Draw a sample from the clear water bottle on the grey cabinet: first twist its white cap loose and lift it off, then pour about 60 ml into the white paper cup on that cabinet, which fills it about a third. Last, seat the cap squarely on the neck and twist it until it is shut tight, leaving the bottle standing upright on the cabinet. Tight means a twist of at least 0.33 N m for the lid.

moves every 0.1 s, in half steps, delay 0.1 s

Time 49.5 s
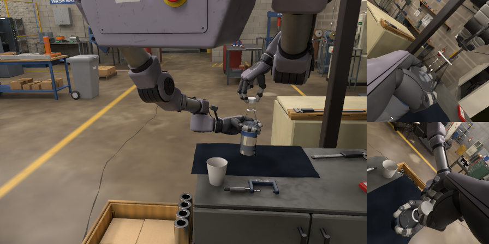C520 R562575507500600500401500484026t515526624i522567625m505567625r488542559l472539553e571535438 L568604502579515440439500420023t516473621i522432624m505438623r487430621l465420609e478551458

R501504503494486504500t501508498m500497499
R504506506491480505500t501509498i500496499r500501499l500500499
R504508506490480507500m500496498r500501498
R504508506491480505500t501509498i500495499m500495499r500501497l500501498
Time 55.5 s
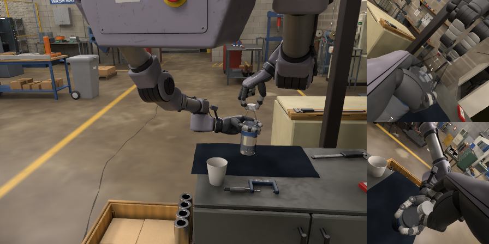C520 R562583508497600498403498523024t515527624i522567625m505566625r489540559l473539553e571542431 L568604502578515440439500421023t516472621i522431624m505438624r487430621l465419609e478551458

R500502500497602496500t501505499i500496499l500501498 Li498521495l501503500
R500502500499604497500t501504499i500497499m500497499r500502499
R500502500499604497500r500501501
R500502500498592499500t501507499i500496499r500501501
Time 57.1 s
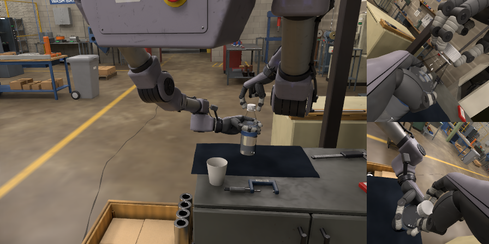C520 R562583508497600498415499553043t515517624i523575625m505576625r489540562l473538557e569548424 L568604502579515440439501420022t516473621i522432624m505439624r487431621l465419609e478551458

R500498500503396504500i500501500
R500498500501398503500
R499498502502396501500r500500501l500500501 Lt503469489l502504501
R497498501502410501500
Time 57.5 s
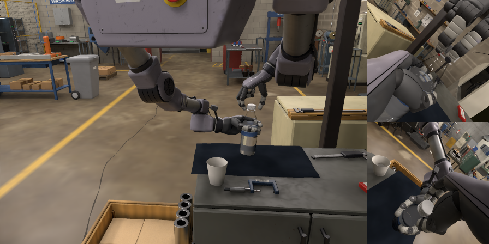C520 R562583508497600498402497483044t515517624i523576625m505576625r489540566l473537559e573531441 L568604502579515440439501420022t516473621i522432624m505439624r487431621l465419609e478551458

R497498501501426503500
R498500499501452503500 Ll501502500
R501498498500478500500
hold
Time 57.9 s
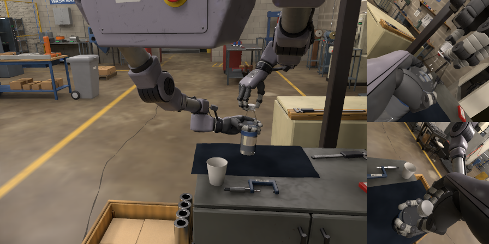C520 R562583508497600498415496448044t515517624i523576625m505576625r489540566l473537560e574516450 L568604502579515440439501420022t516473621i522432624m505439624r487431621l465419609e478551458

Ll502504500
Rt500504500i500497500m500496500
Rt500505500i500496500m500495500
Rt500505500i500496500m500495500
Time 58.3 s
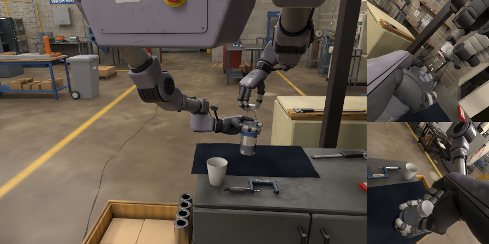C520 R562583508497600497415496448039t515520624i523574625m505573625r489540566l473537560e574516450 L568604502579515440439501420022t516473621i522432624m505439624r487431621l465420609e478551458

Rt500504500i500496500m500495500 Ll502504501
Rt500504500i500496500m500495500
Rt500504500i500496500m500495500
Rt500504500i500496500m500495500 Ll502503500
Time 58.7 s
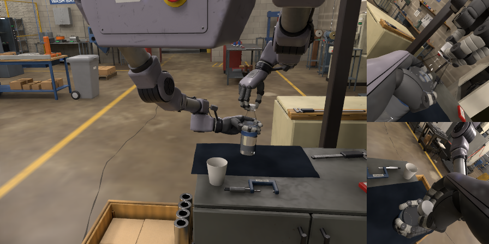C520 R562583508497600497415496448029t515525624i522569625m505568626r489540566l473537560e574516450 L568604502579515440439501421022t516473621i522432624m505439624r487431621l465420609e478551458

Rt500504500i500496500m500500499
Rt501507498m500496498
R500502500t502522493i499490497m500488495r500500497l500500498
Rt503528490i499487496m500485495 Ll502504501
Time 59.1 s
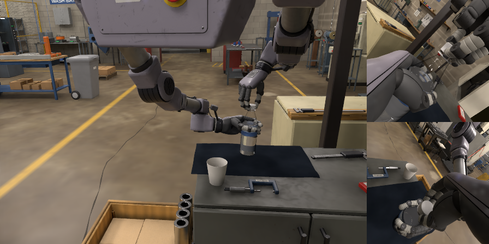C520 R562583508497600497415496448025t515527624i522568625m505566625r489540565l473537559e574516450 L568604502579515440439501421022t516473621i522432624m505439624r487431621l465420609e478551458

Ri499487496m500486495r500500497l500500497
Ri499486496m500486495r500500497
Rr500500497l500500498 Lr500505498l502503500
Rr500500497l500500498 Ll502502500
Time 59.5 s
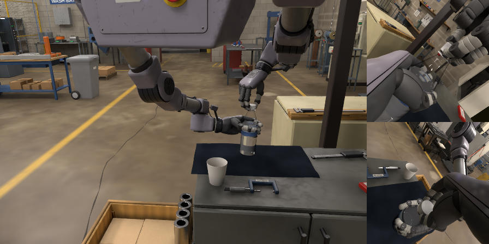C520 R562583508497600497415496448023t514528624i522567625m505565625r489540561l473537556e574516450 L568604502579515440439501421022t516473621i522432624m505439624r487431621l465420609e478551458

hold
Rr500501497l500500498 Lr500504499l502504500
R500500500500514500500
R500500500500534500500r500501498l500501498
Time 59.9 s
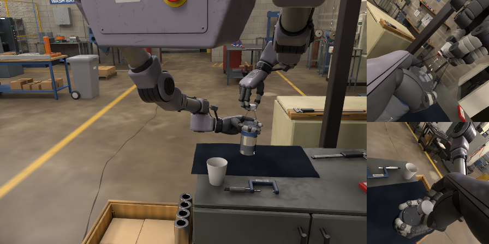C520 R562583508497600498413496450023t514528624i522567625m505565625r488541558l473537554e574518450 L568604502579515440439501421022t516472621i522432624m505439624r487431621l465420609e478551458

R501502498498562499500 Ll502504501
R501502498499584497500t504529489i499485495m500486494r500501499l500501498
R502502496497596496500l500501499
R499502497496600498500t505532487i499483494m500484493r500501499l500501499 Ll502503500
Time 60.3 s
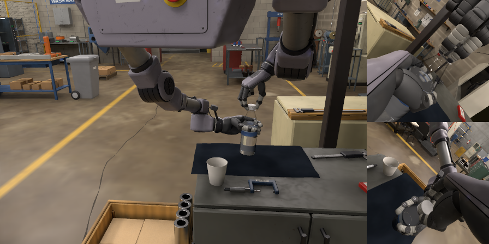C520 R562583508498600498400498502023t514528624i522567625m505565625r488542556l473539552e572537436 L568604502578515440439501421022t516473621i522432624m505439624r487431621l465420609e478551458

R501500498498590499500t505536484i499481494m500482492r500501499l500501499 Ll502503500
R499500497500574500500t506537483i498481493m500481491l500501499
R500500500501546498500 Ll502504500
R502500501500522500500t510537483
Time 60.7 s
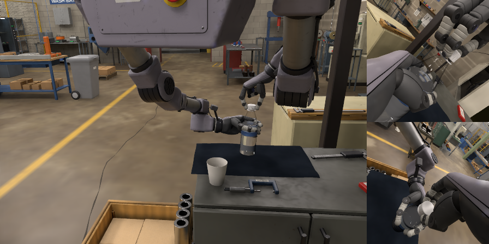C520 R562583507497600498414498551022t510528624i522565624m505566625r488543556l472540551e569548424 L568604502578515440439500421022t516472621i522432624m505439624r487431621l465420609e478551458

hold
Lt502469490l502504501
Ll502504501
R502500501499510497500t512538483i499483494
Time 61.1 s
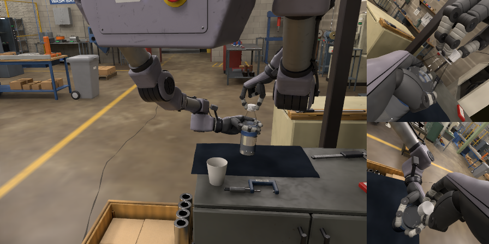C520 R562583507496600498415498553022t511528624i522565624m505566625r488543556l472540551e569548423 L568604502578515439439500421022t516473622i522432624m505439624r487431621l465420609e478550459

R502500501499524497500 Ll502503500
R500500500499540497500 Ll502502500
R500500500498554499500 Ll502503500
R500500500498556499500
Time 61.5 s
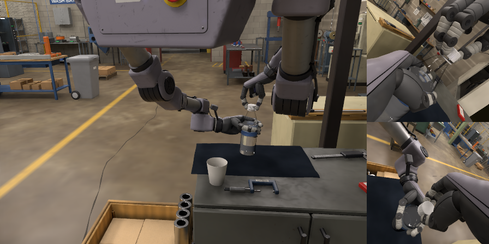C520 R562583507497600497431500573022t510528624i522565624m505566625r488543556l472540551e566552418 L568604502578515439438500421022t516472622i522431624m505439624r487431621l465420609e478550459

R502500501499548497500t514538482
R502500501501532498500 Ll502504501
R502500501501516498500t517538482m500479490
Ll502503500
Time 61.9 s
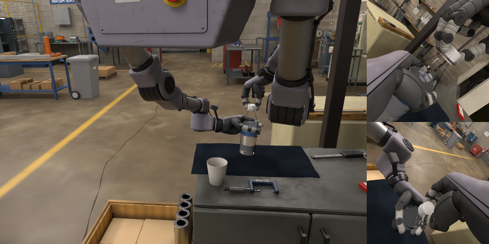C520 R562583507497600498449500586022t508528623i522565624m505566625r488543556l472540551e563555414 L568604502577515438438500422022t516472622i522431624m505439624r487431621l465420609e478550459

Rt518538482 Ll502502500
Ll502503500
R502500501498514499500t519539481 Ll502504501
R502500501498534499500
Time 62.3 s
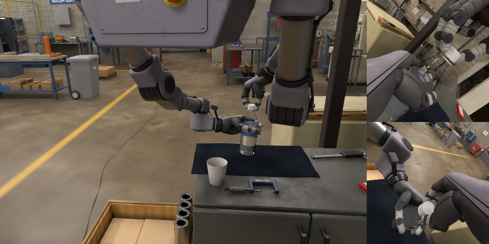C520 R562583507497600498452500588022t509528624i522565624m505566625r488543556l472540551e562555414 L568604502577515438437500422022t516472622i522431624m505439624r487431621l465420609e478550459

R502500501498536499500 Ll502503500
Ll502502500
Rt519539481 Lt503469490r500504499l502503500
Ri498481493m500481491 Ll502504501
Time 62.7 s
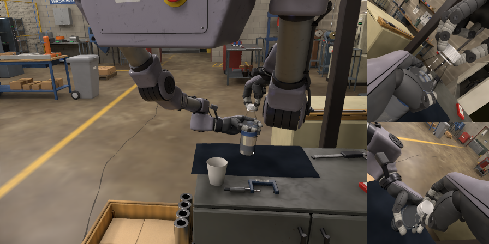C520 R563583507497600498465501593022t512529624i522566625m505564625r488543556l472540551e560556412 L567604502577515438438500422022t515472622i522432624m505439623r487431621l465420609e478550459

Rt516537483i498482494m500482492
R500500500500500500500t508519495i499491498m500492497
R498500499500492500500t499500500i500499500m500501500 Lt504469489l502503500
R500500500500484500500i500501500 Ll502502500
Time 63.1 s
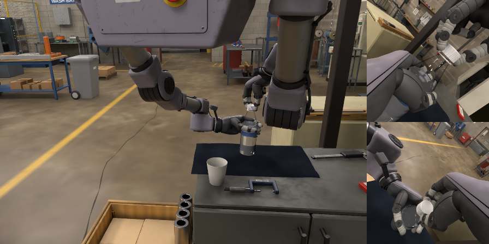C520 R562583507497600498461501592023t511527624i522567625m505565625r488543556l472540551e560556412 L567604502578515439438500422022t516473622i522432624m505439623r487431621l465420609e478550459

R500500500500478500500t500500499m500501500 Lt503470490i498519495m500505498l502502500
R500500500500482500500t501500500i500501500m500501500 L501504503498498499500t501485497i499509499m500502499r500502500l501501500
R500500500500490500500t501499500m500501500 L500504500t499500500i500501500m500501500r500499500l500500501
Rt502495500i500505500m500505500r500500501l500500501 Lt499500500i500499500m500499500l500499500
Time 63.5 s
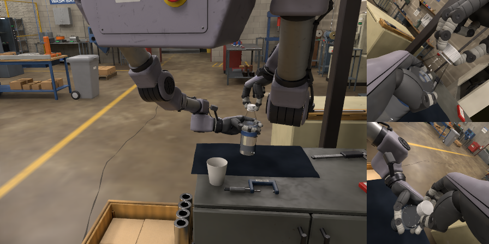C520 R563583508497600498451501587027t511526624i522569625m505567625r488543556l472540551e563554414 L568604502578514440439501421025t516475622i522431624m505439624r487431621l465420609e478550459

Rt503491500i501510500m500510500r500499505l500499504 Lt499499500r500499500l500499500
Rt503490500i501512500m500511500l501497505 Lm500499500r500499500l500499500
Rt502492500m500508500r500499505l501498506 L500502500t499499500i500499500m500498500r500498500l500498500
Ri500503500r500499505l500499505 Lt499503500i500495500m500493500r499494500l499494500
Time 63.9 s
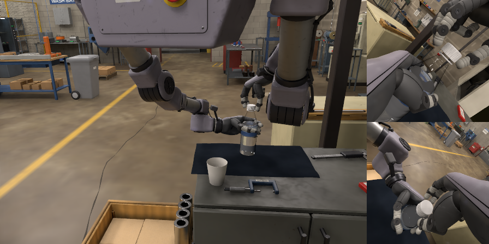C520 R563583508497600498450501587049t514516624i524581625m505578625r488542561l473537556e563554414 L568604502578514440439500421029t516477623i523429624m505437624r487429621l465418609e478550459

Rr500499505 Lt499510501i501489501m500485501r499491500l498490498
Ri500498500r500499504 Lt499516501i502484500m500482501r499489500l498491498
Lt499520501i501486501m500483501r499488500l498493498
Lt500516501i501489501m500486501r499488500l499493497
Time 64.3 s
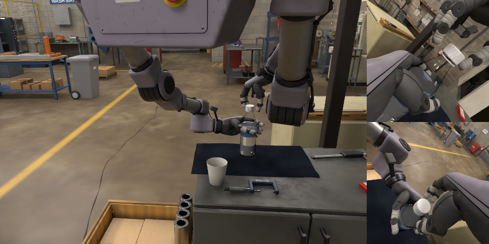C520 R563583507497600498450501587051t515514624i523580625m505579625r489540566l473537559e563555414 L568604502579514440439500421062t515493624i524413625m505418625r486417621l462406607e478550459

Lt500511500i501491500m500487500r499489500l499493497
Lt500508500i501491500m500488500r499489500l498493496
Lt500508500i501491500m500489500r499491500
Lt500508499m500489500r499492500
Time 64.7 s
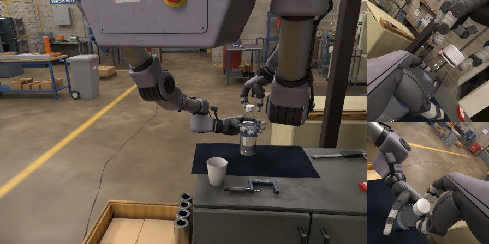C520 R563583508497600498450501587051t515514624i523580625m505579625r489540566l473538559e563554414 L568604502579514440439500421091t515507624i525400626m505402625r485403621l461401605e478550459

Li501494499m500491500r499491500
Lr499494500
Lr500496500
hold
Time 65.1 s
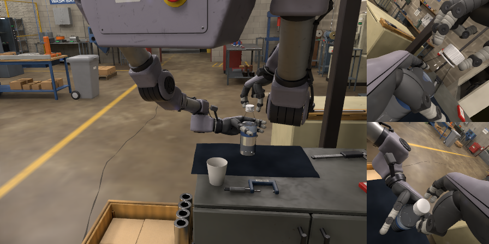C520 R562583508497600498450501587051t515514624i523580625m505579625r489540566l473538559e563554414 L568604502579514440439500421096t515512623i526396625m505394625r484394622l461401605e478550459

hold
R500496500500498500500
R500490500500492500500m500501500
R500478500502484501500t500498500i500502500m500502500
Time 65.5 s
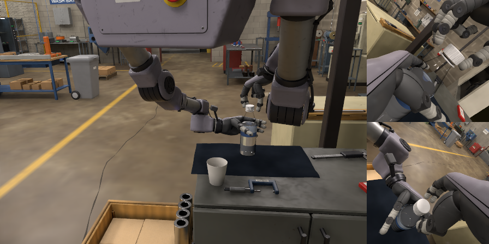C520 R562582507497600498448501586051t515514624i523580625m505580625r489540566l473538559e563554415 L568604502579514440439500421096t515512623i526396625m505394625r484393622l461401605e478550459

R503466499502474501500t500500501i500501500m500501500
R505462494504470500500t500496500i500504500m500503500
R512462484510470498500t501500500i500500501m500501500
R517464473515472496500t500497500i500503500m500503500 L495500502
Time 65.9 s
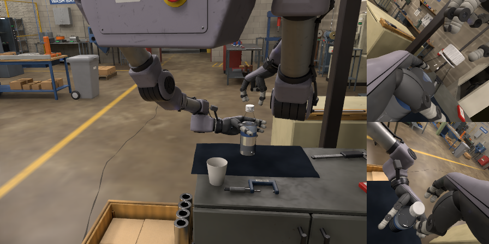C520 R564575506498600501433498574056t515511624i524583626m505582625r489540566l473538559e567552417 L568604502579514440439500421096t515512623i526396625m505394625r484393622l461401605e478550459

R521466465520474496500t500500501i500499500m500501500 L488498507
R522468462521474497500t500496500i500503499m500503500 L474496519
R522468462521476497500t500499500i500501500m500501500 L462496529
R524468463521476497500t500496500i500504500m500503500 L454494536
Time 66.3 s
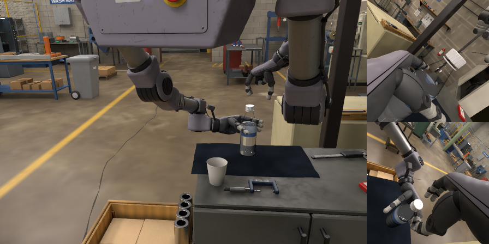C520 R568568499499599516420490560060t515509624i524584625m505585625r489540566l473538559e573554410 L563604505579514440439500421096t515512623i526396625m505394625r484393622l461401605e475551460

R525468461521474497500t500498500i500501500m500501500 L451490539
R525470461521474497500t500497500i500503500m500503500 L448480540501500503500
R524470463521476497500i500501500m500501500 L446464539504500506500
R519474469517480497500t500497500i500504500m500504500 L446448539507500510500
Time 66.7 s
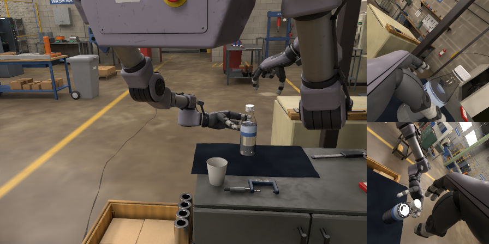C520 R573561492498595532411484542065t515506625i524587625m505587625r489540566l473538559e581554402 L552599514578517440439500421096t515512623i526396625m505394625r484393622l461401605e468553461

R513484477512486497500t500494500i501507500m500507500 L446436541510500511500
R508490488507492499500t500494500m500507500 L452436537510500511500
L464452525507500510500
L483474512503500504500
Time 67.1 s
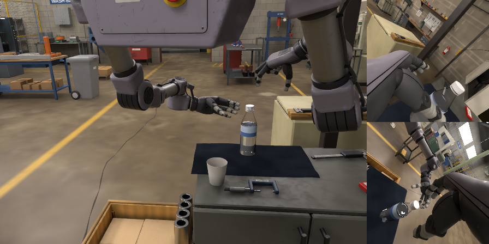C520 R575558489496593538408482535078t515500625i525593625m505594625r489540566l473538559e585553399 L543588521577527442439500420096t515512623i526396625m505394625r484393622l461401605e461556457

L493490506502500501500
hold
hold
hold
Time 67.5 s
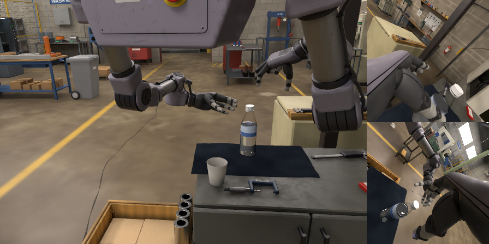C520 R575558489496593537408482535079t515500625i525594625m505594625r489540566l473538559e585553399 L542587522576528442439500420096t515512623i526396625m505394625r484393622l461401605e460556457

hold
hold
hold
hold
